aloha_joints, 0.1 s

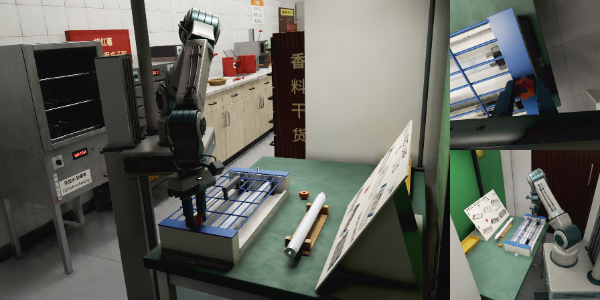R joints 58 49 -28 89 28 48 120, 203 -557 84, 0 -1 -100, -58 -82 0, 28. Torso joints 571. Base. Camera 360 -1363 485, -9 96 -28, 99 8 -7
[1.004, 0.857, -0.481, 1.554, 0.490, 0.846, 2.087, 0.26, 0.571, 0.000, 0.000, 0.000]

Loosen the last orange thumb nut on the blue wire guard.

[1.092, 0.825, -0.340, 1.555, 0.342, 0.813, 1.669, 0.17, 0.571, 0.000, 0.000, 0.000]
